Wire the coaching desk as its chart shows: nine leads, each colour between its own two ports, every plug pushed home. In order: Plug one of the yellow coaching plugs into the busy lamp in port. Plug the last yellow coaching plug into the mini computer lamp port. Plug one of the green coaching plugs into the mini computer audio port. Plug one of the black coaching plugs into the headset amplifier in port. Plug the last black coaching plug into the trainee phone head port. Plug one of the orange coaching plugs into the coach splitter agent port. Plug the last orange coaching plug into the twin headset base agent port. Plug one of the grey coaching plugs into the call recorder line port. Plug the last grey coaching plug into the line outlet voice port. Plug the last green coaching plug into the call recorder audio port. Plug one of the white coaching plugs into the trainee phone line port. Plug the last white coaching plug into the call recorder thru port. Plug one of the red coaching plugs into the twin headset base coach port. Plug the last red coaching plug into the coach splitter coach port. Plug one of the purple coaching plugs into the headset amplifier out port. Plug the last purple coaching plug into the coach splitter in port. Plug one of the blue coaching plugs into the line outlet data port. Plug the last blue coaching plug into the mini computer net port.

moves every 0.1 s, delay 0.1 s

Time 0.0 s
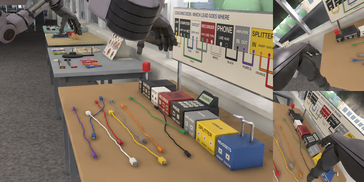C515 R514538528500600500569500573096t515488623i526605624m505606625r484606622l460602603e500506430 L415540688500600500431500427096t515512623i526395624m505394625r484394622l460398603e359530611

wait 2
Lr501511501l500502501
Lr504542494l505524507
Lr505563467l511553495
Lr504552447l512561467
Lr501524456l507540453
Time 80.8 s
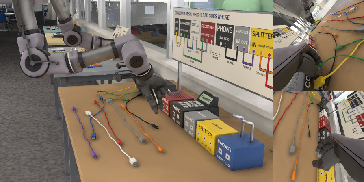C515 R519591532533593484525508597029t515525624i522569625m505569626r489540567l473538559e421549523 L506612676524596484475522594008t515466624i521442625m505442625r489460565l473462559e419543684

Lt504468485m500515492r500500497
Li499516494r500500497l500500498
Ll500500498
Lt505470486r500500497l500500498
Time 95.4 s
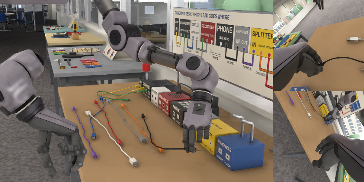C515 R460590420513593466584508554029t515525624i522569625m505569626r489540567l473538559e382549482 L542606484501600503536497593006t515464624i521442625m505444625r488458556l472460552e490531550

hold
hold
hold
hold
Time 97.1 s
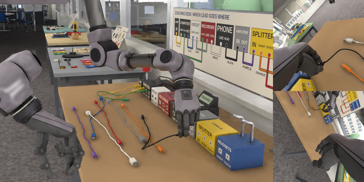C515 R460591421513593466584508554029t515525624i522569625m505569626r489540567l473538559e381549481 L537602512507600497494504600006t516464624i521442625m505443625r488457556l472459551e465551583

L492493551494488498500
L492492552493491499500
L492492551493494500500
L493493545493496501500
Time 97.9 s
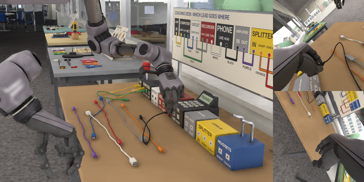C515 R459591421513593466584508554029t515525624i522569625m505569626r489540567l473538559e381549481 L531596547509598482476520595006t516464624i521442625m505444625r488457556l472459551e461542630

L498499508498501502500
L499499505
hold
hold
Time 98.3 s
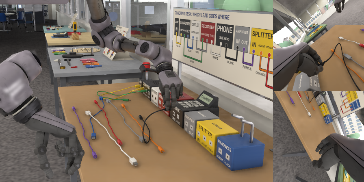C515 R460591421513593466584508554029t515525624i522569625m505569626r489540567l473538559e381549481 L531595552506598479476522595006t516464624i521442625m505444625r488457556l472459551e464537637

hold
hold
hold
hold
L500504500500500499500
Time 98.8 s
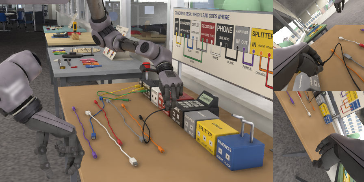C515 R460591421513593466584508554029t515525624i522569625m505569626r489540567l473538559e381549481 L531595551506598479476522595006t516464624i521442625m505444625r488457556l472459551e464537637

L500509500500500498500
L501517501500501496500
L503523502501502494500
L507528502502502493500
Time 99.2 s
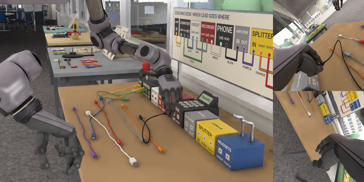C515 R460591421513593466584508554029t515525624i522569625m505569626r489540567l473538559e381549481 L531600552510597479478523595006t516464624i521442625m505444625r488457556l472459551e462539635

L511529503503502493500
L513522504502502495500
L515513505
L514507505501500499500
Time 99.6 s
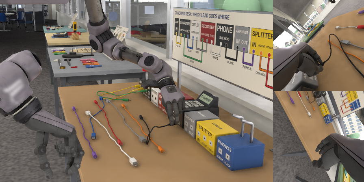C515 R459591421513593466584508554029t515525624i522569625m505569626r489540567l473538559e382549481 L536611553517597481482522596006t516464624i521442625m505444625r488457556l472459551e462542629

L511503503t501479492i499510497m500512494
L507501502
L505500502
L504500501
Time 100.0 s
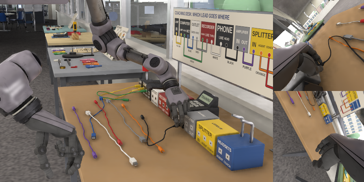C515 R460591421513593466584508554029t515525624i522569625m505569626r489540567l473538559e381549481 L540612555518597482482521596006t515464624i521442626m505444625r488457556l472459551e466542628

L504500501
L504499501
L503499501500500499500
L503499501500499497500
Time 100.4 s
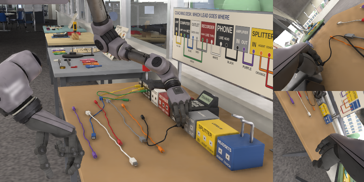C515 R459591421513593466584508554029t515525624i522569625m505569626r489540567l473538559e381549481 L542612555518597482482521596006t515464624i521442626m505444625r488457556l472459551e467542628

L503498501500498496500
L503498501500498495500
L504498501500499495500
hold
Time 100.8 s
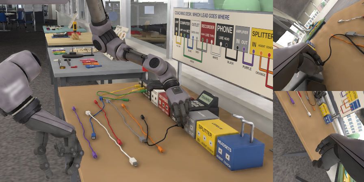C515 R459591421513593466584508554029t515525624i522569625m505569626r489540567l473538559e381549481 L542612555523596482481522596006t515464624i521442626m505444625r488457556l472459551e466542629

hold
L503498501
hold
hold
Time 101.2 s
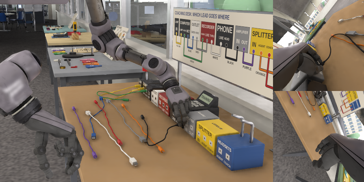C515 R459591421513593466584508554029t515525624i522569625m505569626r489540567l473538559e381549481 L543612555525595482482523596005t516463624i521441626m505445625r488457556l472459551e465542629

hold
L506499503501501499500t501476489i499513494m500512493
L508498504501503499500t502471486i499516493m500515492
Lt502470485i499516493
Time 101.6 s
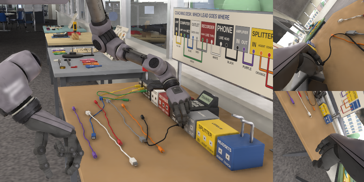C515 R459591421513593466584508554029t515525624i522569625m505569626r489540567l473538559e381549481 L543612556525595482483522596005t516463624i521441625m505445625r488457556l472459551e466542629

Lt502470485i499518493m500516491
L503499500500498499500m500517491
L501499499500497499500t501477490i499514495m500513493
L501499500500498500500t500492497i500505498m500505498
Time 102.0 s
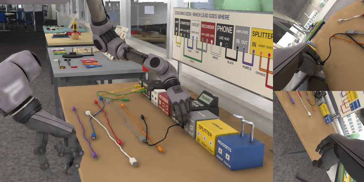C515 R459591421513593466584508554029t515525624i522569625m505569626r489540567l473538559e381549481 L544611556525595482483522596004t516462623i521441626m505444625r488457556l472459551e466542629

L501499500t501500500i500499500m500499500
Lt500501500
Li500499500m500499500
Lt500500499i500499500m500499500
Lt500502500i500497500m500497500
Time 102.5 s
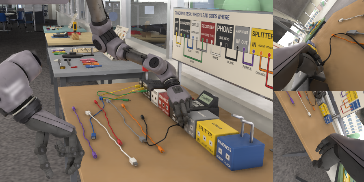C515 R460591421513593466584508554029t515525624i522569625m505569626r489540567l473538559e382549481 L544611556525595483482522596009t516465624i522439626m505442625r488457556l472459551e466542629

Lt500503500
Lt500503500
Lm500497500r500501503l500501502
L499501500500499500500i500501500r500502506l501502505
L496503498500496501500t499501501r500503507l501503505
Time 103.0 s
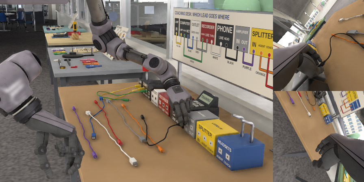C515 R460591421513593466584508554029t515525624i522569625m505569626r489540567l473538559e381549481 L544611556525595483482522596015t516468624i522436626m505439625r488457556l472460551e466542629

L493505497500494502500r500502506l500502506
L494503498500495501500r500501504
L498501499l500500503
Lr500500502
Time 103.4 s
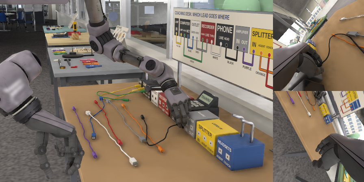C515 R459591421513593466584508554029t515525624i522569625m505569626r489540567l473538559e381549481 L542612555524596484475522594016t515469624i522437626m505438625r489460564l473463558e462543627

Lt500498500i500504500m500502500l500500501
Lt500495500i499507500m500505500
Lt500495500i499507499
Lt500495500i499506499m500505500
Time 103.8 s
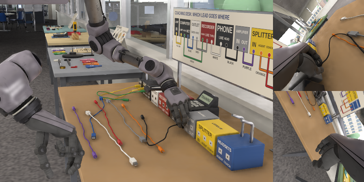C515 R460591421513593466584508554029t515525624i522569625m505569626r489540567l473538559e381549481 L542612555525596484475522594012t515467625i522440626m505439625r489460566l473463559e462544627

Lt501494498i500506498m500503499
Lt502481493i499511496m500508496r500500498l500500498
Lt504469486i499517493m500513493r500500497
Lt504466484i498519492m500515492l500500497
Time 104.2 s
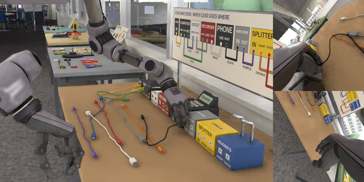C515 R460591421513593466584508554029t515525624i522569625m505569626r489540567l473538559e381549481 L542612555525596484475522594008t515466625i521443626m505442625r489460566l473463559e462544627

Lm500515492r500500497
Lr500500497l500500498
Li498519492l500500498
Lr500500497l500500498
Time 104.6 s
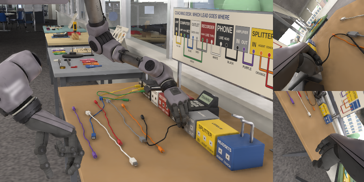C515 R459591421513593466584508554029t515525624i522569625m505569626r489540567l473538559e381549481 L542612555525596484475522594006t514464624i521443626m505442625r489460562l473463556e462544627

hold
L501500501r500499497l500499498
L504500502500502500500
L507499504500505500500
L510498505500505500500t505468484r500499498l500499498
